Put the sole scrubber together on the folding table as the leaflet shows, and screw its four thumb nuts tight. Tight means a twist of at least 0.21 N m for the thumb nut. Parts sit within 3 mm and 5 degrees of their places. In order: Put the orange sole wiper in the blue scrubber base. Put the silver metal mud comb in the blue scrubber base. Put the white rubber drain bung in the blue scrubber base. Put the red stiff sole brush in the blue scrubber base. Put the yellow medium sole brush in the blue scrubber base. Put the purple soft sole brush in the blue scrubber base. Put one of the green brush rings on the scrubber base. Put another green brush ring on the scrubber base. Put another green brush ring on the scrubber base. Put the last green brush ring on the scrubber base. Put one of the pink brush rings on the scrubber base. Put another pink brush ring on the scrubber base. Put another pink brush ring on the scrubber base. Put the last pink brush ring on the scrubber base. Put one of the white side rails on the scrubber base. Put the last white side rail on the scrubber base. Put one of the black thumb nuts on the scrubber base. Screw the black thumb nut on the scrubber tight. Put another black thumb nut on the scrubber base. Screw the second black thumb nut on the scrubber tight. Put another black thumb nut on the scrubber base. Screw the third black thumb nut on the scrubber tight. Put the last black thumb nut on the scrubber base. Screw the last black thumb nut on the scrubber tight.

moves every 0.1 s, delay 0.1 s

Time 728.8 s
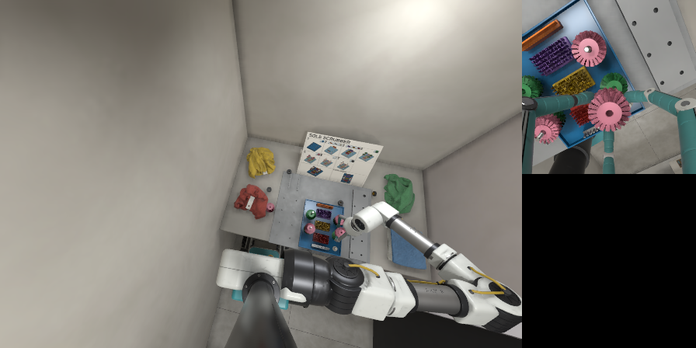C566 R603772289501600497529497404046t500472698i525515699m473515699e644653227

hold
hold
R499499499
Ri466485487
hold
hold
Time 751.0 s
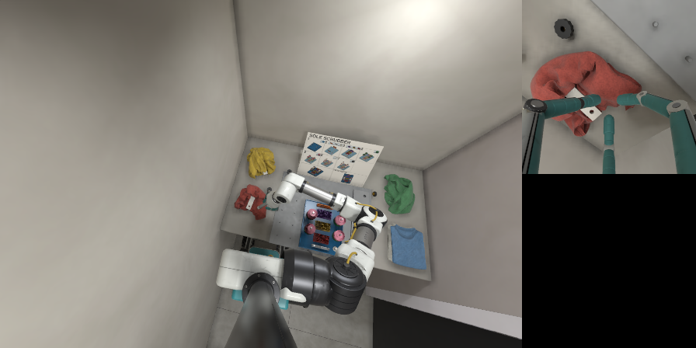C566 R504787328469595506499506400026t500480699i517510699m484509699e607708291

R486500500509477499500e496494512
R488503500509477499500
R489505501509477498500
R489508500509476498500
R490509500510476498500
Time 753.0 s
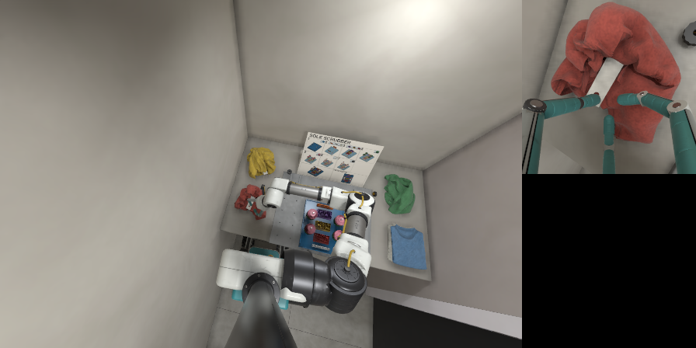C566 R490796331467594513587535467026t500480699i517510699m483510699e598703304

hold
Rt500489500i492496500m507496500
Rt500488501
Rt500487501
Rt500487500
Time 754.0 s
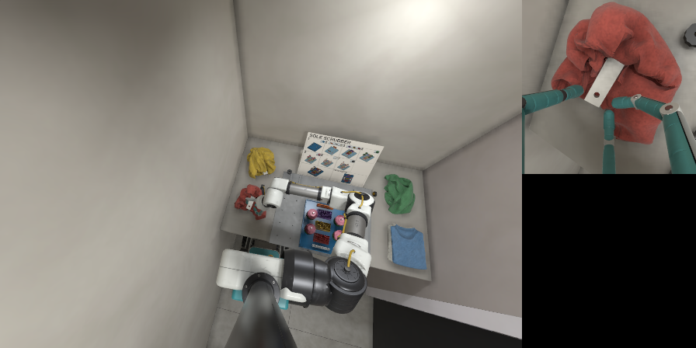C566 R490796331467594513588535467033t500453699i509506699m490506699e597703304

R498502500
R498505501
R496508501500499501500
R496510502
R495512502
R495514502500500501500
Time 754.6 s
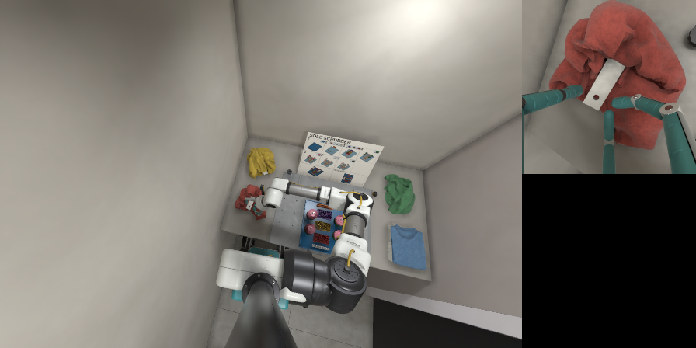C566 R489799332467593513588536468033t500453699i509506699m490506699e596705304

R494513502
R494512502500500501500
R495510502500500501500
R496508501500500501500
R497506500
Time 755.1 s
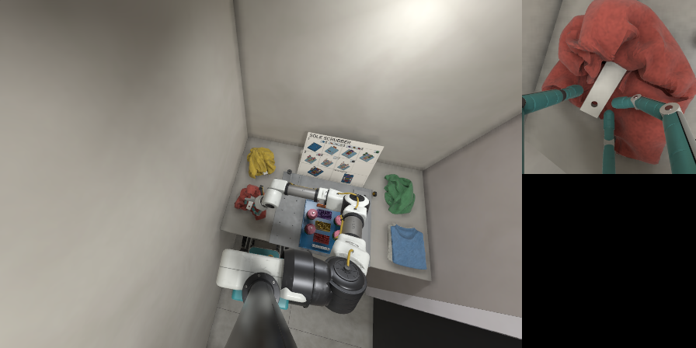C566 R487804333465593513587537468033t500453699i509506699m490506699e594707303

R498504500
R498503500
hold
hold
hold
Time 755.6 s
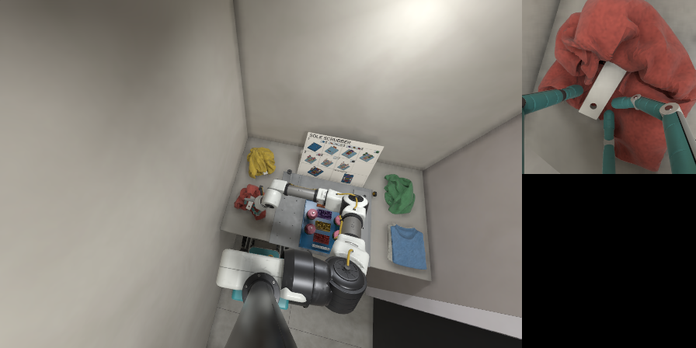C566 R486806333465593513587537468033t500453699i509506699m490506699e594708303

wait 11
R499501499502500501500
R498502498504501502500
R498503498505501503500
R497503498506501503500
R497503498505501502500
R498503498504501502500
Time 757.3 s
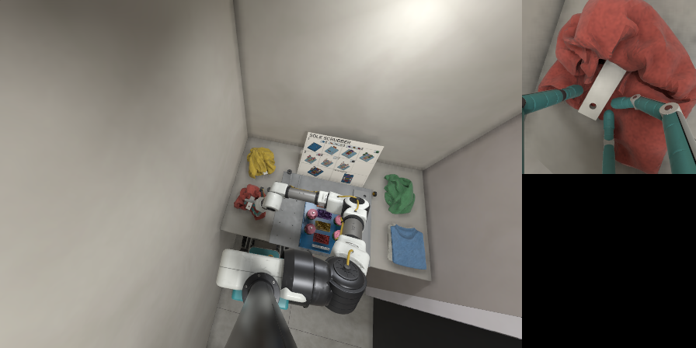C566 R486806334462591519585542469032t500453699i508505699m490505699e595709301

hold
R499502499i501501501
hold
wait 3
R498500499500500498500
R498500500499500496500
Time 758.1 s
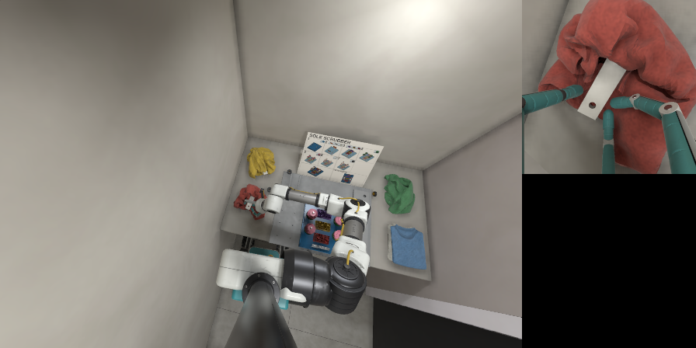C566 R486806334461590521584544469031t500453699i508504698m491505699e596710300

R497499500498500496500
R497500500498500496500
hold
hold
R499500499
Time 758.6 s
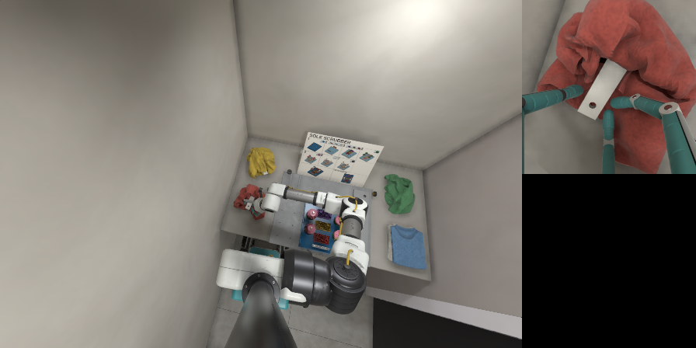C566 R485806334465592519586540469032t500453699i509504699m491505699e593710302

hold
hold
Rt500502501
Rt500513501
hold
Rt500514501
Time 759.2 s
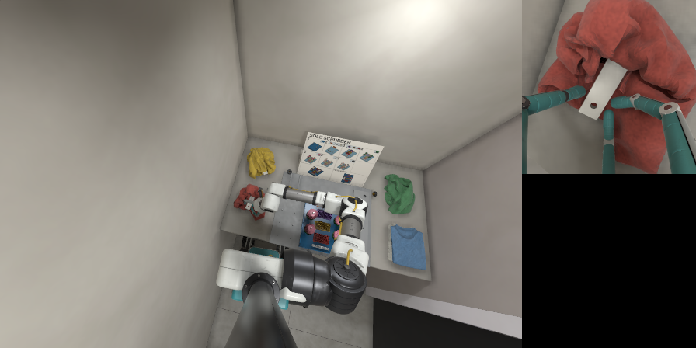C566 R485806333465592519586539468025t500463700i509504699m491505699e593710302

Rt500514500
Rt500514500
Rt500515498i501501501m499499501
Ri502500501m499497501
Ri503498502m499495501
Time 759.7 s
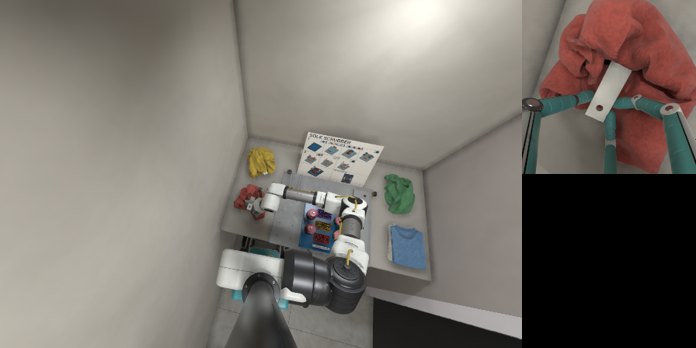C566 R485806334465592519586540469022t500471702i509507699m491508700e593710302

Ri503496501m499492500
Ri503494501m498490499
hold
hold
hold
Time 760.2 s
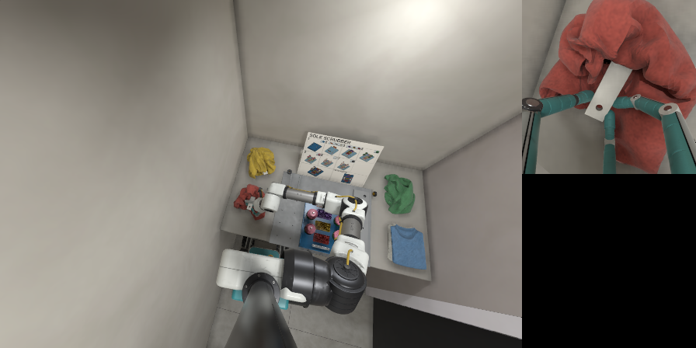C566 R485806334465592519586539469022t500470702i509506700m490506700e593710302

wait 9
R499499499e501496503
R499495499
R499491498
R499487496499500499500
R497483494497500498500
R496481493495500497500
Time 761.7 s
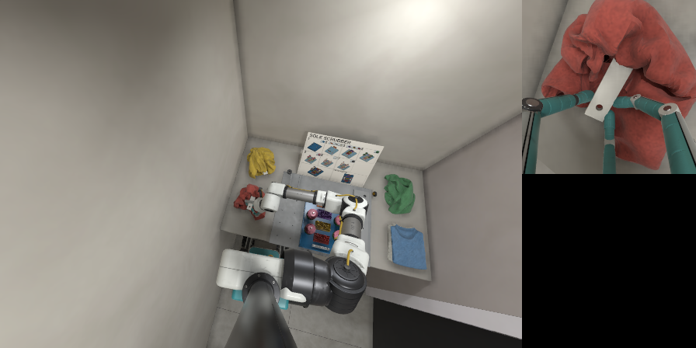C566 R486803333466592519587539468023t500470702i510506701m490507700e594708303

R494480492492500496500
R494481491490500495500
R493481491489500495500
R493481491489500495500
R494483491490500495500
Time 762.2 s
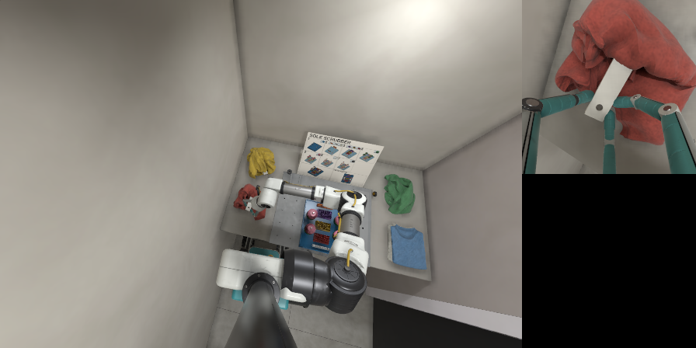C566 R484796329471595508588530464023t500470702i510506701m490507700e590705308

R495484492491500496500
R496486493492500496500
R497487494493500497500
R497490496495499498500
R498492497496500498500
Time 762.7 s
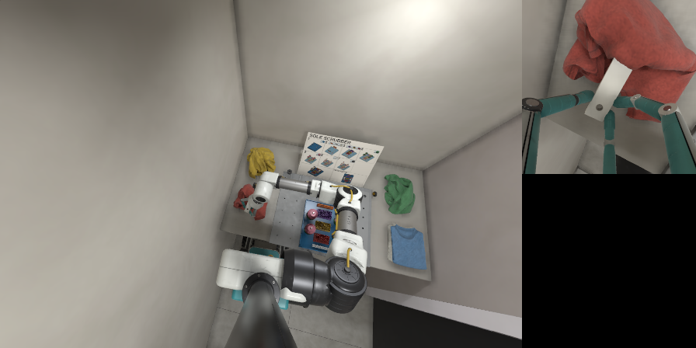C566 R483791325476597497590521461023t500470702i510506701m490507700e587703311

hold
R499497498499500499500
R499499499
hold
hold
hold
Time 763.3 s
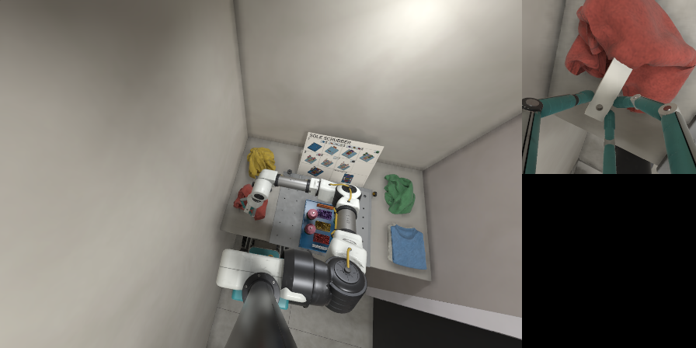C566 R483790324477597494590519461023t500470702i510506701m490507700e586702312

hold
hold
R499500499
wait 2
R501499499500498499500
R503499499501495499500
R505499499501491498500
R507500498501488497500
R509500498501486496500
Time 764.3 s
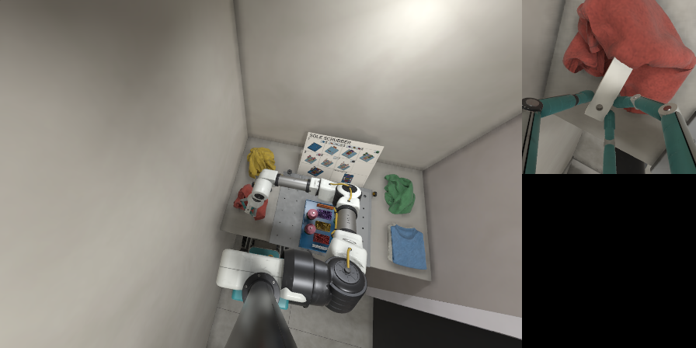C566 R485790324479598493593517468023t500470702i510506701m490507700e586701313

R511501498501484496500
R512501498502483495500
R512501498501483495500
R511501498501483495500
R511501499501483495500
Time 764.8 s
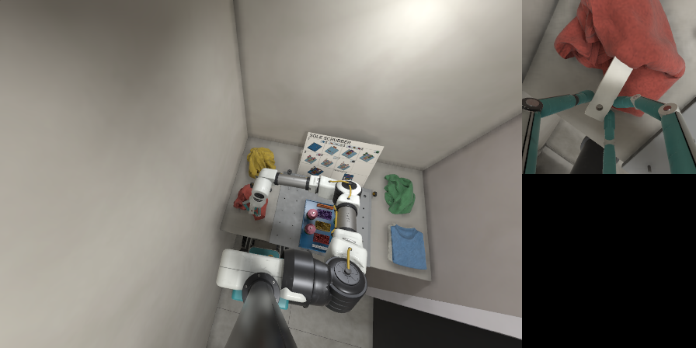C566 R490791324487599490599512491023t500470702i510506701m490507700e585698315

R511501499502482496500
R512501499502482496500
R513501498502482496500
R513501497502483495500
R514502496502483496500
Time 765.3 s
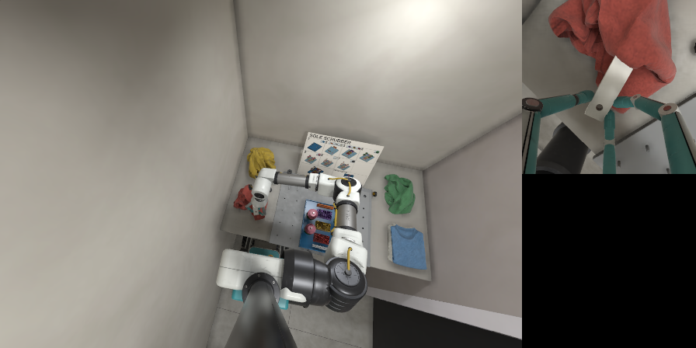C566 R495791323495599491599507513023t500470702i510506701m490507700e584695317

R516503494502482497500
R519503493503482498500
R521503492503482498500
R523504491503483498500
R523504490503483499500
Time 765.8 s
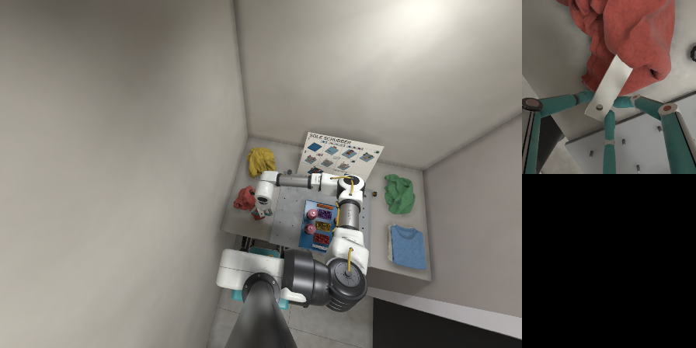C566 R504793321501600494592502539023t500470702i510506701m490507700e588692317

R524504491504483499500
R524503491504482499500
R524504491504482499500
R523504490503482499500
R525506489503483499500
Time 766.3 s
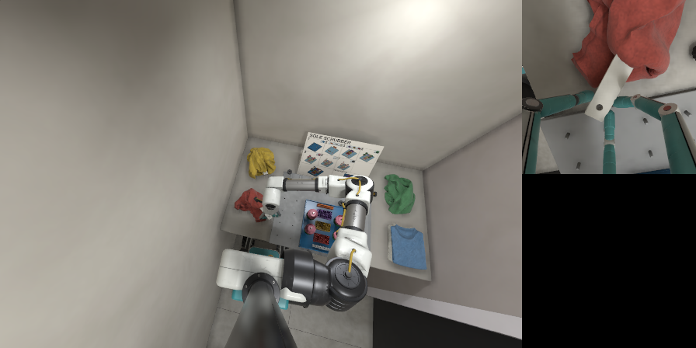C566 R513795318502600499581498559023t500470702i510506701m490507700e594689316

R525506489504484499500
R525508489503487500500
R522508490503490501500e520493489
R519508490502494501500
R515508492502496501500
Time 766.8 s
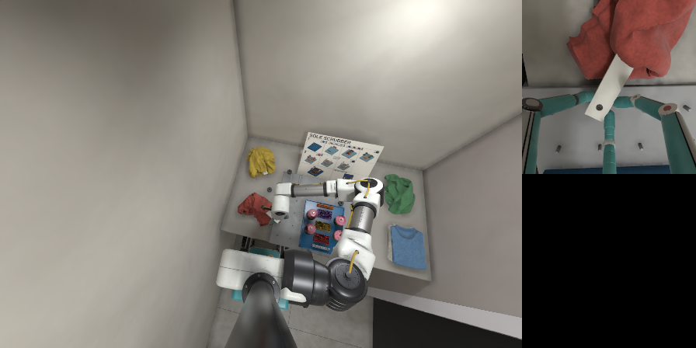C566 R522798314502600504568496573023t500470702i510506701m490507700e601686312

R511506493
R508505495501498501500
hold
R502501498
hold
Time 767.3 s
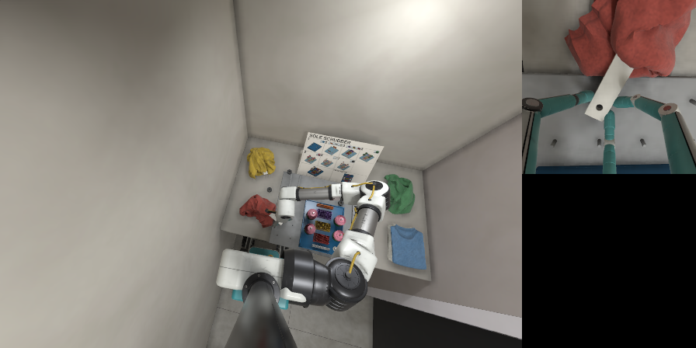C566 R526801312500600506566495575023t500470702i510506701m490507700e606686309

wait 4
R499501500
R499502500
R498504500
R498505500
R498506500
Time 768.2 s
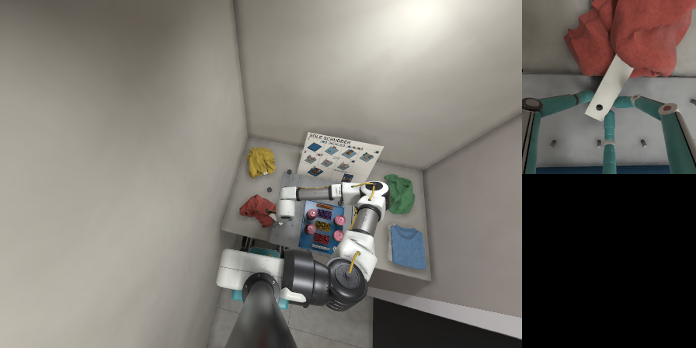C566 R526802313500600506566495575023t500470702i510506701m490507700e605687309

R498506499
R499506499
R499506499
hold
hold
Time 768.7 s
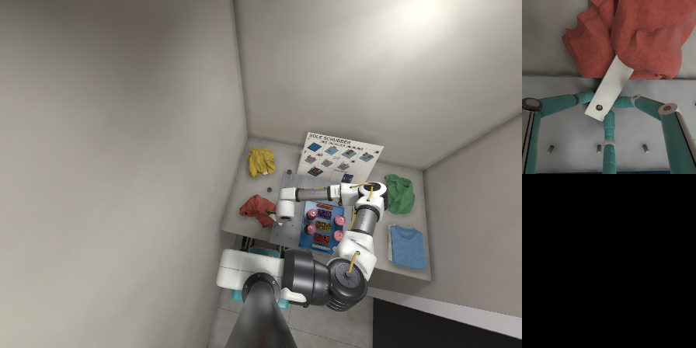C566 R526804313500600506566495575023t500470702i509506701m490507701e605688309

hold
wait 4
Rt500506499i502501500m498501500
Rt500486499i504502500m496502500
Ri506502500m495503500
Rt500486499i506501500m495501500
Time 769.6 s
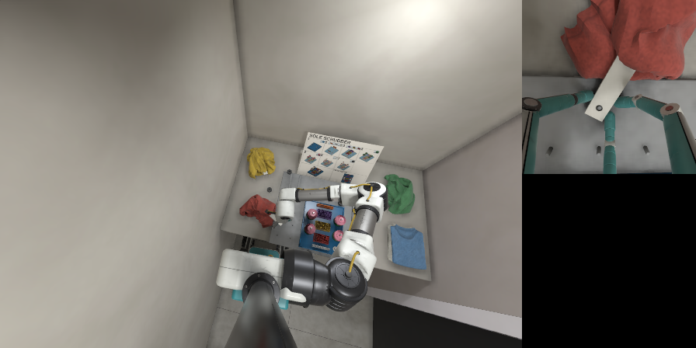C566 R526805313500600506566495575031t500464701i512508701m487508701e605688309

Ri501500499m499500499
Rt500502499i499499499m502498499
Rt500505499
Rt500506499
hold
hold
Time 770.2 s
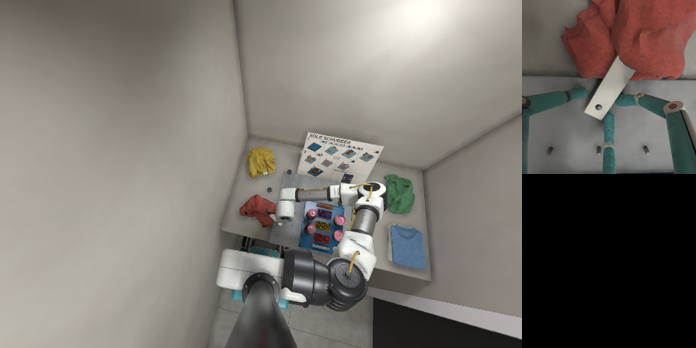C566 R526805313500600506566495575034t500461700i514508700m486508700e604688309

hold
R499494499
R499489500
R499481500
R499478500
R499481499
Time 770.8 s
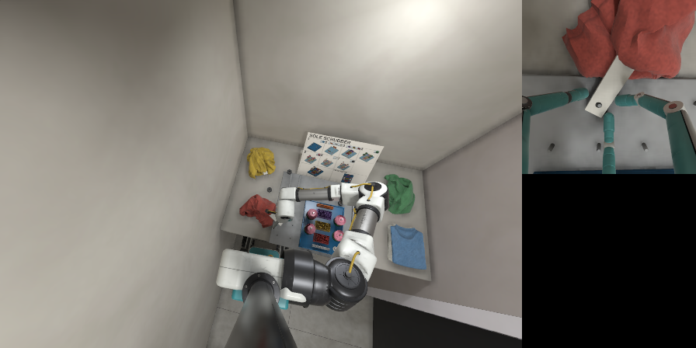C566 R526801313500600506566495575034t500462699i514508700m487508700e606686309

hold
hold
hold
hold
R494497503500497500500t500509500i512507500m488507500
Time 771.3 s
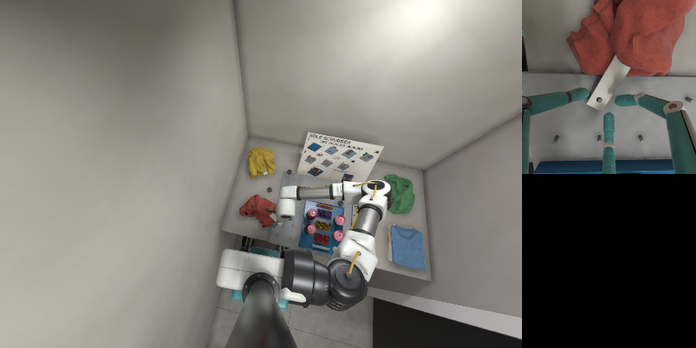C566 R526798313500600506566495575034t500462699i514508700m487508700e606685309

R489495506499494500500t500503500i517510500m483510500
R481492512499490500500t500501500m484509500
R474489516498487499500
R468487519498483499500
R464486521497481499500t500499500
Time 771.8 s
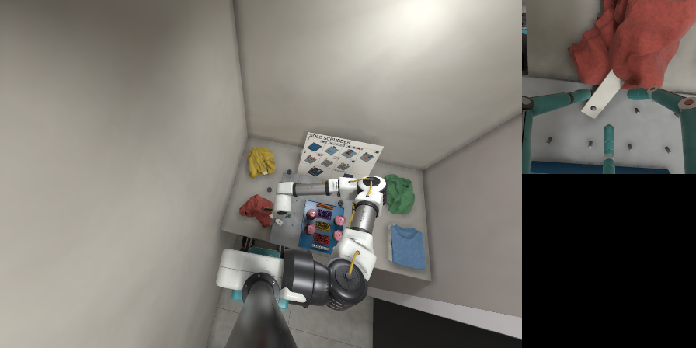C566 R520795316500600505557496582058t500465700i531518700m469518700e602683313

R462486522497480500500
R462487522498480500500
R466490521498481500500
R471493519499483500500
R476497517499485500500
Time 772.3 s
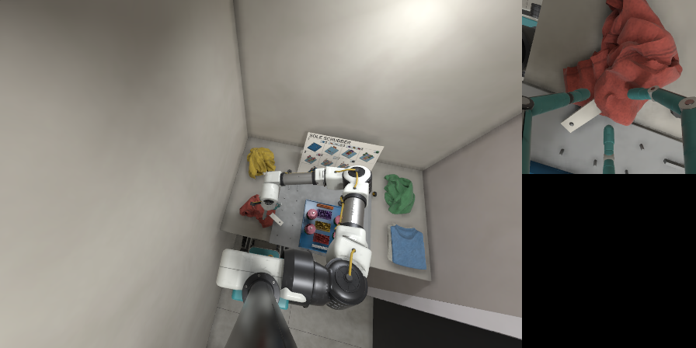C566 R506791325500600501530499595059t500464700i531518700m469518700e587680323

R481500514500488500500
R486501511500490500500
R489501508500493500500
hold
R496499501500498500500
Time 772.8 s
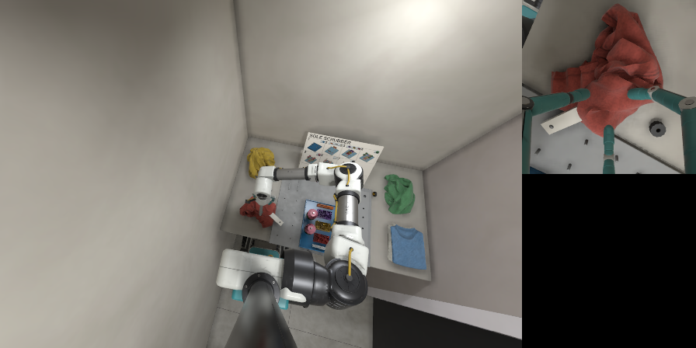C566 R500791330500600500518500598059t500464700i531518700m469518700e582680325

hold
R499499499
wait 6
R499505500
R500511500
R500519499501501500500
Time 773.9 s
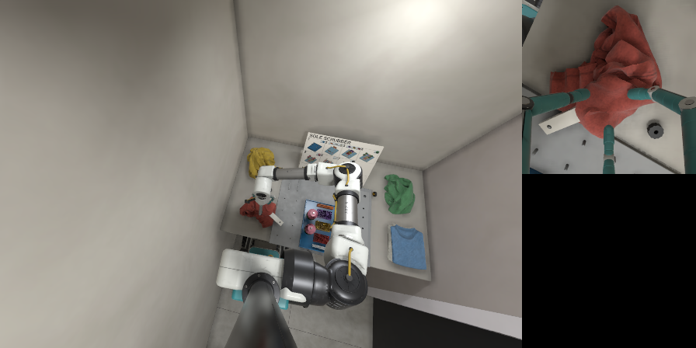C566 R500792330500600500517500599059t500464700i531518700m469518700e581681325

R500525499
R500528498500502500500
R501528499500502500500
R501525499
R501522500
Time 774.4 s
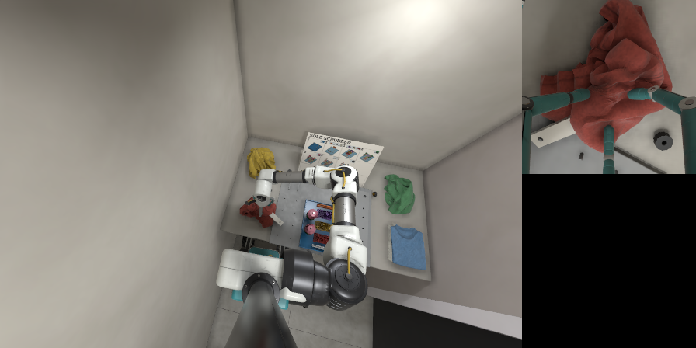C566 R500801330500600500519500598059t500464700i531518700m469518700e579686324

R500517499
R500513499500501500500i501501500
R501509499
Ri502502501
Ri503503502m499501500
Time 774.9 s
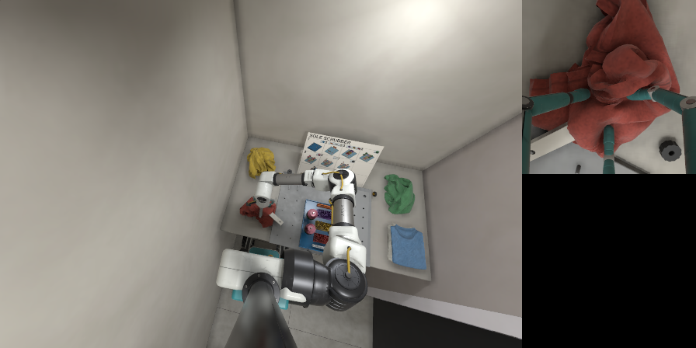C566 R500806331499600501520499598058t500464699i530517698m469518700e579689323

hold
Ri503503503
Ri503504503
hold
Ri503504503
Ri504504504
Ri504505504
hold
hold
Ri505506503
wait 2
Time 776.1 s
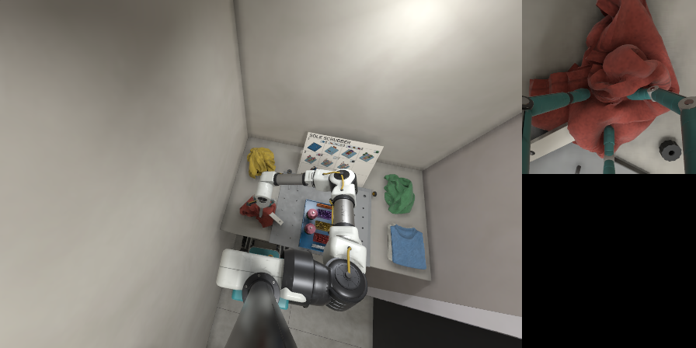C566 R500806331498600501520499598058t500465700i530517699m469518700e579689323

Rt500500501i506506503m499500501
Ri506507503
hold
Rt500504500i499501502m502498500
R500505499t500506500i496498501m505497500
R500503500
Rt500506500i496498501m505497500
Rt500506499i496498500m505497499
Rt500507499i496498500
R501504498m505497500
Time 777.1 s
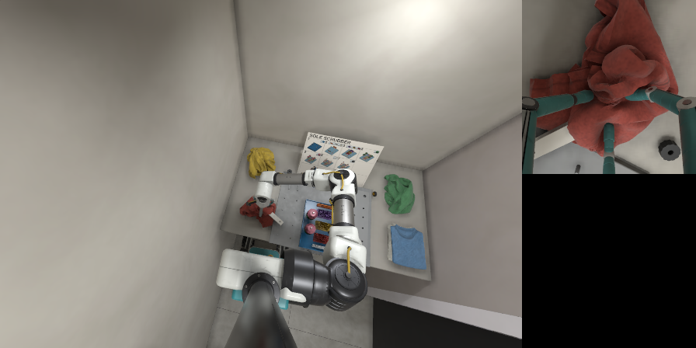C566 R500806331499600501520499598049t500470700i528515699m474515700e579689323

Rt500505500i500501501
Rt500505500
Rt500505500m505497500
Rt500506500i500501501
Rt500506500m506496500
Rt500501499m506496499
Rt500500499i500501501m506496499
Rm506496499
Ri500501501m506496499
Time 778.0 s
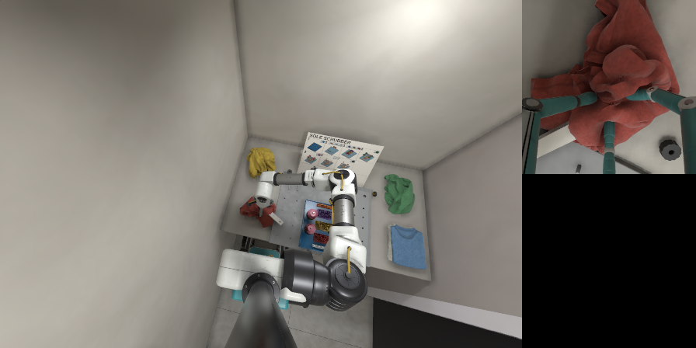C566 R501806331499600501520499598043t500474700i529516699m479512700e579689323

Rt500501500m506496499
Rm506496499
hold
R500502499i500501501m506496499
R499501500
R497499501
R496497503t500501500m505496500
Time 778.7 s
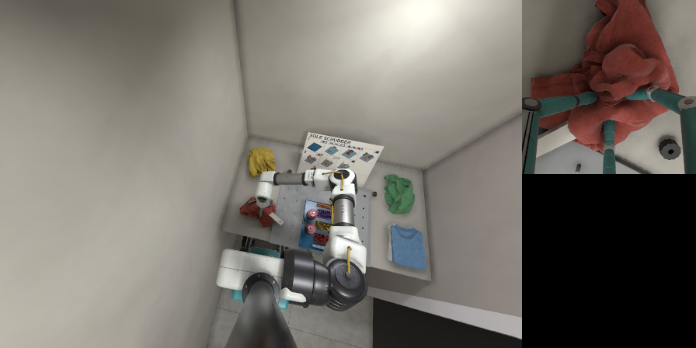C566 R500806331499600501520499598039t500473700i529515699m484510700e579688323

R493497505m505496500
R490497507m506496500
R488497508t500501500m507496499
R487497509m508496499
R488497509m508496499
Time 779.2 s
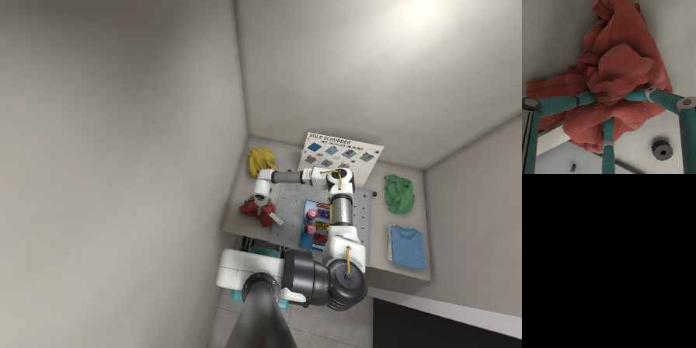C566 R497805333500600500520500598034t500473700i528515699m489506701e576688324

R488498509m507497499
R488498509m508497499
R488498509m508497499
R488498509m508497499
R489497508m508497498
